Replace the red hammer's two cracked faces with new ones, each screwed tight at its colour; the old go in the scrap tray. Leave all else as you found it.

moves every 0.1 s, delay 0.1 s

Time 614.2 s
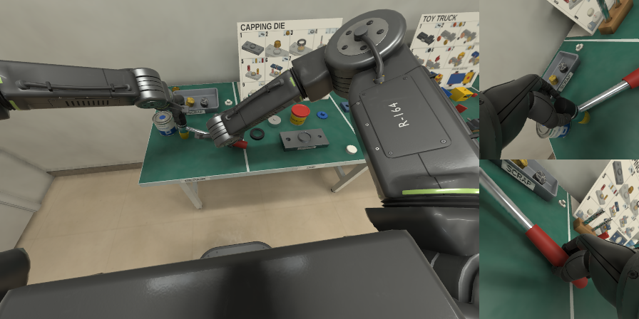C557 R494619345500600499524501597000t513534603i519547604m506546603r491536547l482535543e550531318 L450597358487599503488502401016t513481605i513441605m505463555r492467549l482466545e400527285

L501500498497522501500
L501500498495536501500m500499499r499499499l500499499
L501499499494546501500
L501499499493553501500
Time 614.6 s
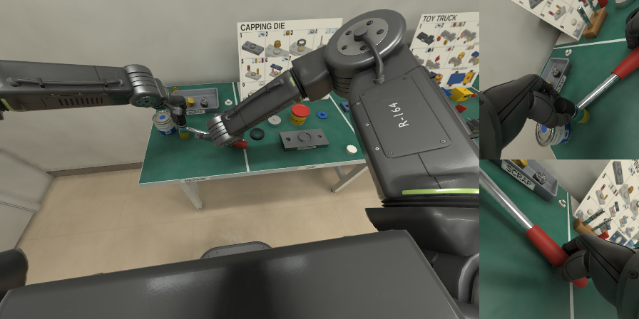C557 R494619345500600499524501597000t513534603i519547604m506546603r491536547l482535543e550531318 L450598358486599502464497407016t513481605i513441605m505463553r492465548l482465543e398527284

L500499500493556501500
L501500500493557501500
L501500499493558500500r500499499
L501499498493559500500e518529521
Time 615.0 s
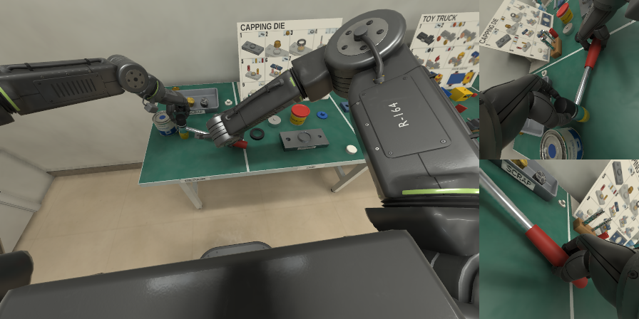C557 R494619345500600500524500597000t513534603i519547604m506546603r491536547l482535543e550531318 L450597358485599502418489443016t514481605i513441605m505462553r491465547l482465543e396534284

L501499498493558500500
L501499498493553500500
L501499498494546500500e534510526
L501499498495532500500
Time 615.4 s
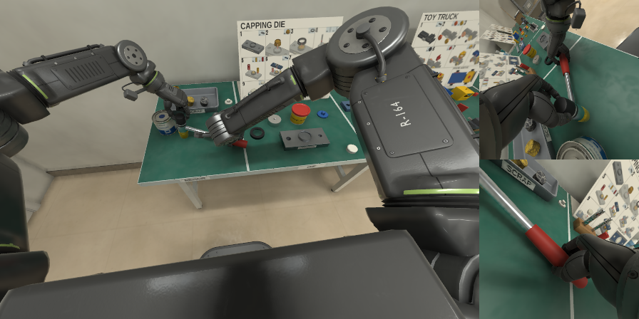C557 R494618345500600499524501597000t513534603i519547604m506546603r491536547l482535543e550531318 L450596357487599503401487500016t514480605i513441606m505462553r492464547l482465543e402541291

hold
hold
hold
hold
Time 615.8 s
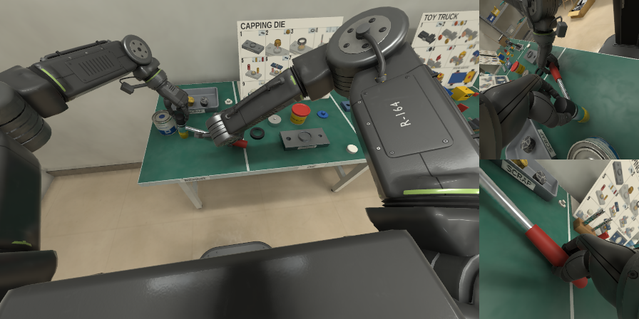C557 R494618345500600499524500597000t513534603i519547604m506546603r491536547l482535543e550531318 L450596357488599503403487522016t514480605i513441606m505462553r492464547l482465543e408542295

hold
Lt499490497i501512497
Lt499496499i500505499
Rt502512495i499495498m499497498 Lt500501500i500499500
hold
Lt501502500i501498500
Lt500502500i500498500
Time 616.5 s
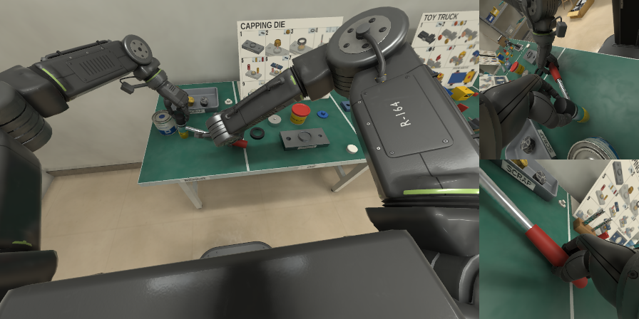C557 R494618345500600499524500597000t513534603i519547604m505546604r491536547l482535543e550531318 L450596357487599503403487522019t514482605i512439606m505462553r492464547l482465543e409542295

Lt500505500i500495500m500500501r500500501l500500501
Lt499506500i500494500m500501504r500500503l500502502
Li500496500m500501506r500501503l501503503
Lt499502500m500501506r500502505l500501503
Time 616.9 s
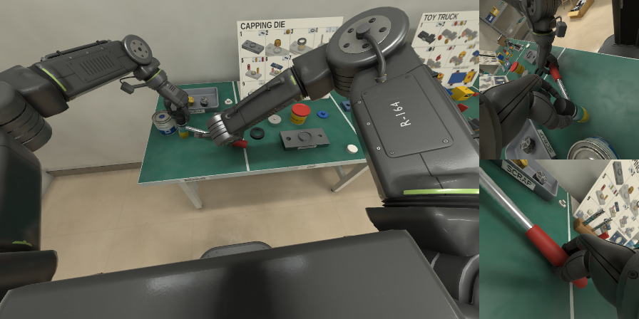C557 R494618345500600499524501597000t513534603i519547604m505546604r491536547l482535543e550531318 L450596357487599503403487522025t514486605i513435606m505463554r492464548l482465544e409542295

Lm500500505r500500503l500500502
L501499499501494500500r500500503l500500501
L501500499502487500500m500500502r500500503l500500501
L501500499504476500500r500500502l500500501
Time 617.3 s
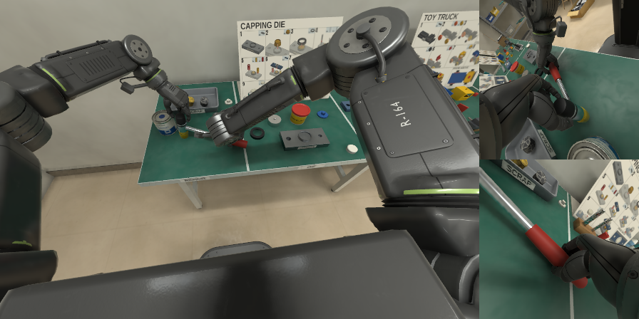C557 R494618345500600499524501597000t513534603i519547604m505546604r491536547l482535543e550531318 L450596357487599503403487521028t513488605i513433606m505464561r492465552l482467547e408542295

L500500499505467499500r500500502l500500501e477491483
L500499499506455499500l501501503
L500498499508446498500r500501501
L501499499509440498500e482468477
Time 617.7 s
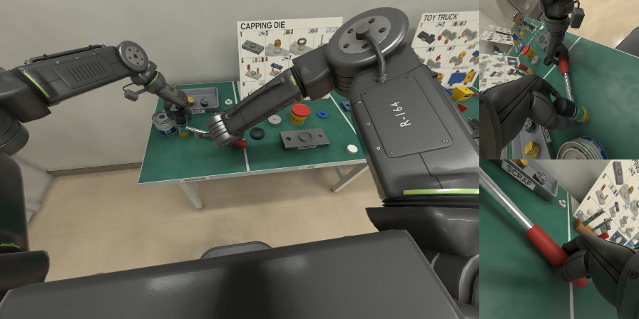C557 R494618345500600499524501597000t513534603i519547604m505546604r491536547l482535543e550531318 L450597358486599503402486489028t513488605i513433606m505464562r492466555l482467548e402539290

L502498499510437497500
Rt500512496 L502498498510438496500e502460489
L502498497509440496500e503478496
L502498498509444496500
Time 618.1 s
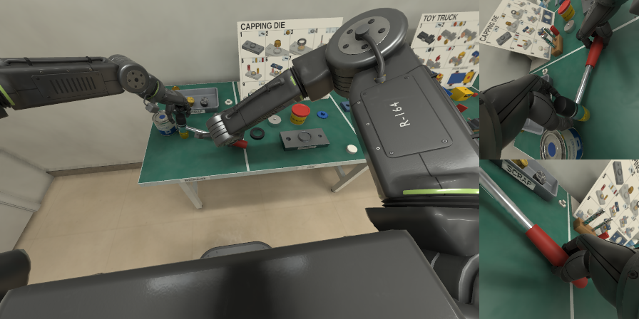C557 R494618345500600499524501597000t513534603i519547604m505546604r491536547l482535543e551531318 L450597358485599502430491429028t513488605i513433606m505464562r492466556l482468550e398528284

L501498500509449497500
L501497501508462498500
L501497501505477499500
hold
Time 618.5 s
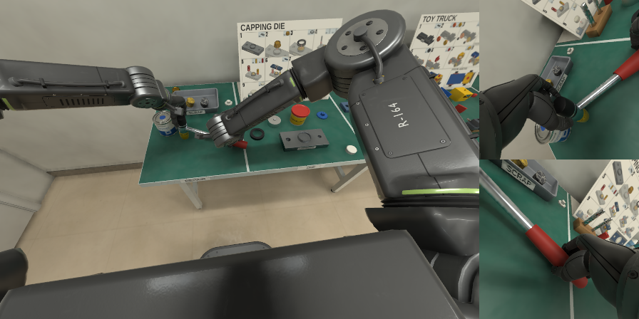C557 R494619345500600499524501597000t513534603i519547604m505547604r491536547l482535543e550532318 L450598358487599502478500402028t513488605i513433606m505464562r492466556l482468550e399526285

Lt500499500i500501500
Lt500495500i500505500
hold
Lt500495500i500506500
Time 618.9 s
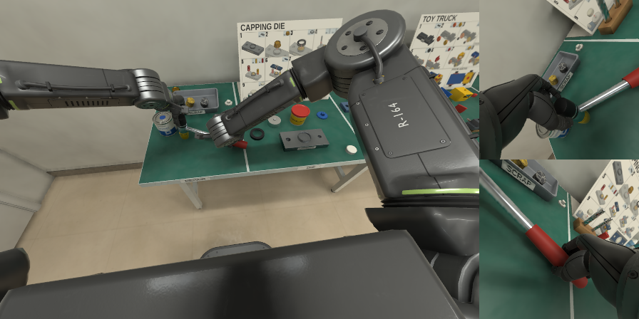C557 R494619345500600499524501597000t513534603i519547604m505547604r491536547l482535543e550532318 L450598358487599503487502401026t513487605i513434606m505464562r492466556l482468550e400526285

Lt500495500i500506500
Lt500495500i500506500
Lt500499500i500502500
Lt500494498i501507498r500500499l500499499
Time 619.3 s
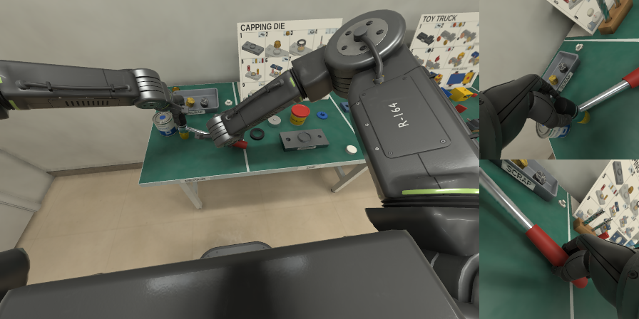C557 R494619345500600499524501597000t513534603i519547604m505547604r491536547l482535543e550532318 L450598358487599503487502401019t513483605i513440606m505464562r492467556l482468550e400526285

Lt501489497i502512497m500500498r500500498l500500498
Lt501485496i502514496m500500497r500500497
Ll501500498
Lt501486497i501514496m500500497r500500498l501500498
Lm500500497r500500498
Lr500500498l500500498
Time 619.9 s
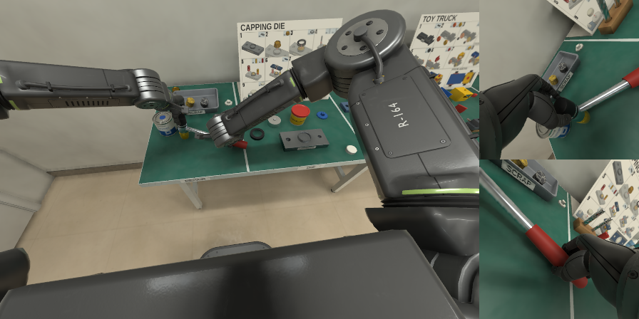C557 R494619345500600499524501597000t513534603i519547604m505547604r491536547l482535543e550532318 L450598358487599503487502401017t513482604i513442605m505464558r492467552l483467547e400526285

L501499499499508501500m500500497r500500498l500500498
L501499499497519501500
L501499498495533502500m500500498r500500498l500499498
L501499498494545501500
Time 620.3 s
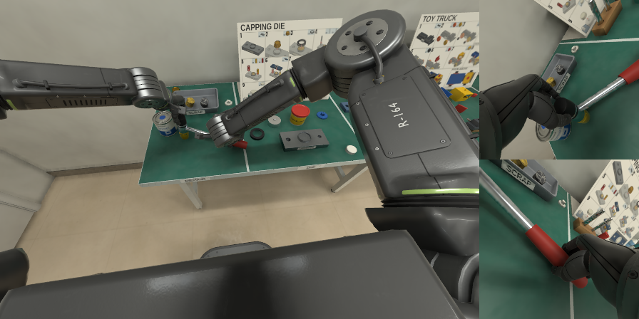C557 R494619345500600499524501597000t513534603i519547604m505547604r491536547l482535543e550532318 L450598358487599503477499403017t513482604i512442605m506464555r492467550l483467545e400526285

L501499499494552501500m500499498r500499498
L501499500494555501500
L501499500494557501500
L501499499493558501500
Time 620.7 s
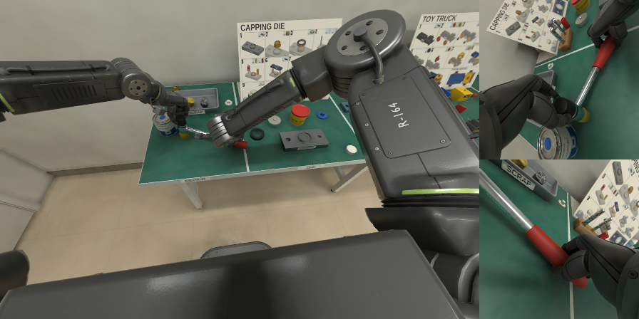C557 R494619345500600500524500597000t513534603i519547604m505547604r491536547l482535543e550532318 L450598358485599502430491429017t514482604i512442605m506463553r492466548l482466544e396530284

L501499498493558500500
L501499498492558500500t498486497r500499499l500499499e525525525
L501499498493554500500
L501499498493548500500e535511527
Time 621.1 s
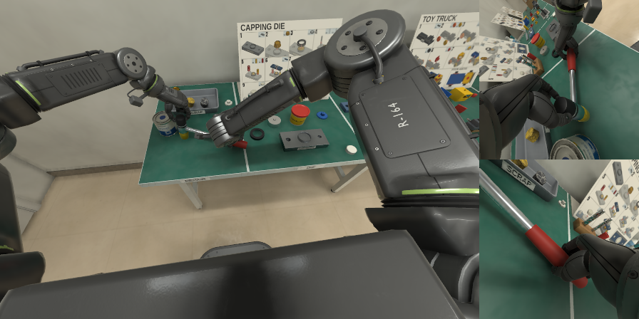C557 R494619345500600499524500597000t513534603i519547604m505547604r491536547l482535543e550532318 L450598358486599503402487484016t514481604i512441605m506463553r492465548l482466543e399540288

L501499498495535500500
L501499498t498488497r499499500
hold
hold
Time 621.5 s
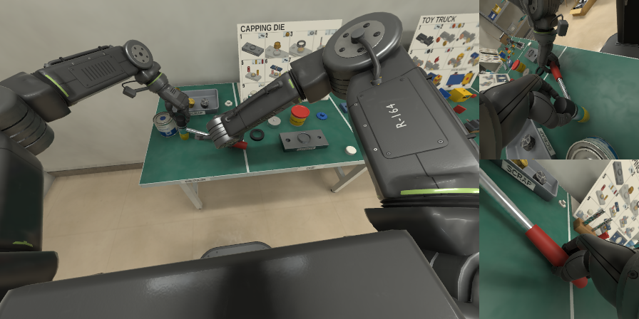C557 R489621345500600499523501597000t513534603i519547604m505547604r491536547l482535543e545533318 L445599357488599503403487520016t513481604i512441605m506463553r492465547l482465543e403545294

hold
hold
Lt499489497i503513497
Lt499495499i501506499
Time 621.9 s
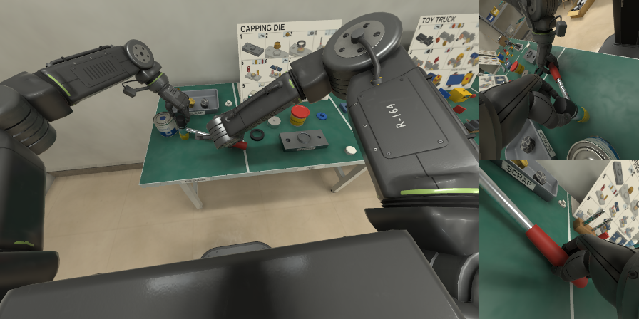C557 R489621345500600499523500597000t513534603i519547604m505547604r491536547l482535543e545533318 L445599357487599503403487522016t513481604i512441605m506463553r491464547l482465543e403545295

Lt500501500i499500500
Rt500513495i500496499m500496499 Li499499500
L501499499500501500500t500502500i500498500
Lt500502500i500498500
Lt500504500i500497500
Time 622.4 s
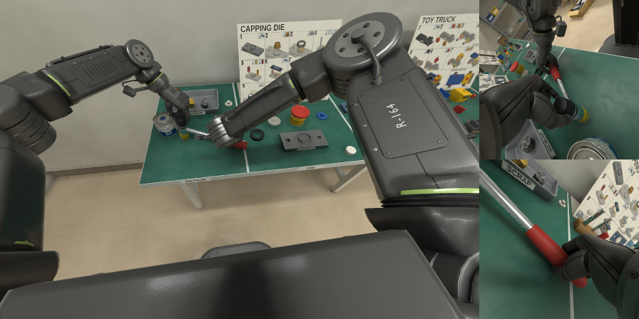C557 R489621345500600499523501597000t513534603i520548604m505547604r491536547l482535543e545533318 L445599357487599503403487522019t513483604i512439605m506463553r491464547l482465543e403545295

Lt500505500i500495500m500501504r500500501l500500502
Lm500500505r500502505l500501502
Li501497500m500500506r500501504l500502505
Lm500500505l500501503
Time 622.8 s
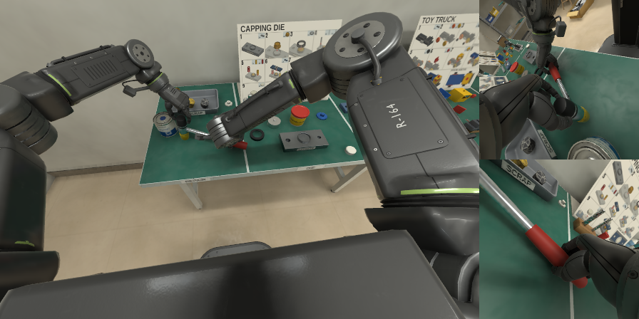C557 R489621345500600499524501597000t513534603i520548604m506546604r491536547l482535543e545533318 L445599357487599503403487522026t513487604i512434605m506463556r491465549l482466544e404545295

Lm500500504r500500502
Ll500500501
L500499498501495500500m500500502r500500502
L500499499502488500500r500500502l501500501
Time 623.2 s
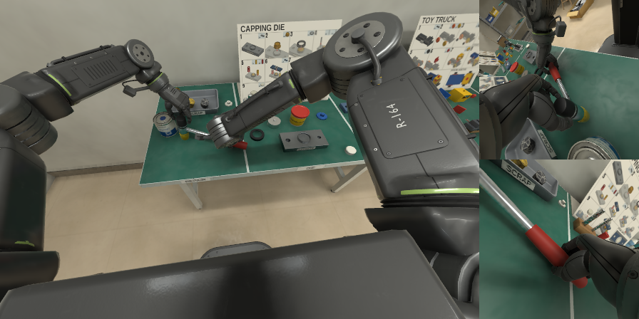C557 R489621345500600499524501597000t513534603i520548604m506546604r491536547l482535543e545533318 L445599357487599503403487522028t513488604i513433605m506463561r491466553l482467547e404545295

L500499499503478500500l501500501
L500499499504469500500l500500501
L500499499506458499500r500500501l500500502e474488479
L500499499508448498500
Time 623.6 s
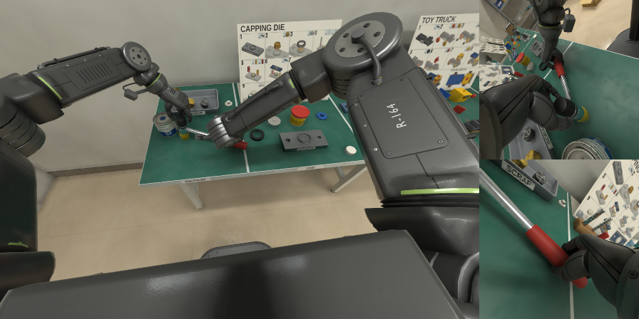C557 R489621345500600499524501597000t513534603i520548604m506546604r491536547l482535543e545533318 L445599357486599503401486503028t513488604i513433605m506463563r491466554l482467549e399544292

L501499499509441498500
L501498499509437497500e488463481
Rt501513494i499495498 L502498498510437496500e497463488
L502498498510437496500e504472495
